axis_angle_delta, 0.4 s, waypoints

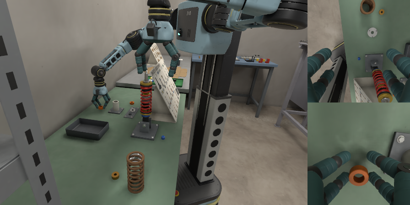R 547 -231 36, 0 -1 -100, -92 39 0, 21, tips 19 -19 131, 19 19 131, -19 21 132, -19 -21 132. L 378 340 393, 0 0 -100, 84 -55 0, 77, tips 19 47 131, 19 -47 131, -19 -47 131, -19 47 131. Base. Camera 550 828 511, -29 -87 -40, -95 31 3

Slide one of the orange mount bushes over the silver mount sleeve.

right position: -0.2 0.3 1.2; gripper: 2.2; thumb: 0.0 0.0 0.0; index: 0.0 0.0 0.0; middle: 0.0 -1.2 -0.4; ring: 0.0 1.2 -0.4
left gripper: 7.7; thumb: 0.0 0.0 0.0; index: 0.0 0.0 0.0; middle: 0.0 0.0 0.0; ring: 0.0 0.0 0.0
base: 0.0 0.0 0.0
